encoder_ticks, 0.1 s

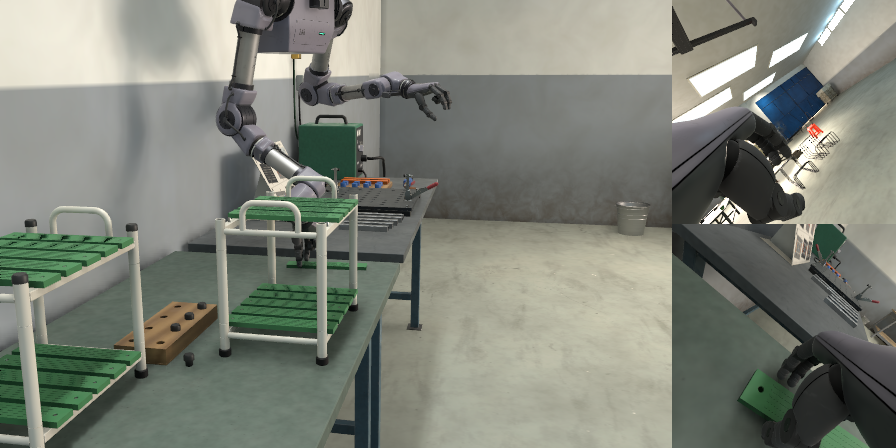R joints -18 2 79 38 -78 -123, 147 -197 20, 0 1 -100, -34 94 1, 51, tips 15 14 124, 23 79 125, 5 79 125, -11 40 66, -27 38 60. L joints -36 26 137 9 -22 8, 394 281 431, 63 -11 -77, -74 24 -63, 43, tips 15 -18 124, 23 -76 126, 5 -75 126, -11 -40 66, -27 -38 60. Torso joints 758. Base. Camera 1132 -1906 556, -44 87 -21, 89 45 0
1841,2076,2945,2484,1157,643,51,15,14,124,23,79,125,5,79,125,-11,40,66,-27,38,60,1643,2339,3604,2149,1799,2141,43,15,-18,124,23,-76,126,5,-75,126,-11,-40,66,-27,-38,60,758,0,0,2048

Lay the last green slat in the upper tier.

1853,2075,2914,2485,1172,631,50,15,13,124,23,80,125,5,79,125,-11,40,66,-27,38,60,1642,2341,3603,2148,1800,2143,43,15,-18,124,23,-76,126,5,-75,126,-12,-40,65,-27,-38,59,758,0,0,2048
